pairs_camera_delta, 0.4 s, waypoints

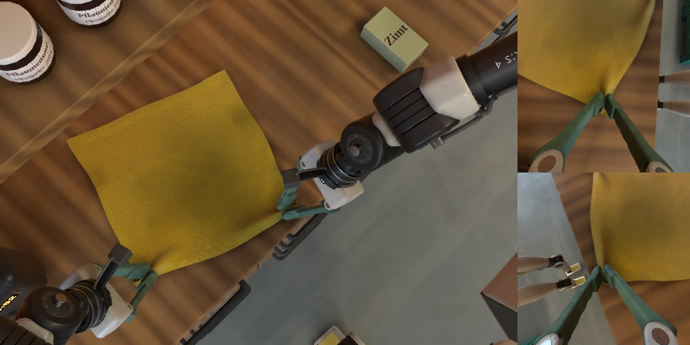R 53 62 918, -44 43 79, -49 -85 19, 3. L -197 177 891, 30 -6 95, 67 73 -16, 3. Camera 926, 0 -23 -97

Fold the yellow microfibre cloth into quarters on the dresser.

R: position x=+4 y=-15 z=-44 rotation rx=-0.2 ry=-0.7 rz=-2.9 grip=+1 | L: position x=+11 y=-6 z=-45 rotation rx=-0.4 ry=-0.2 rz=-1.8 grip=+1
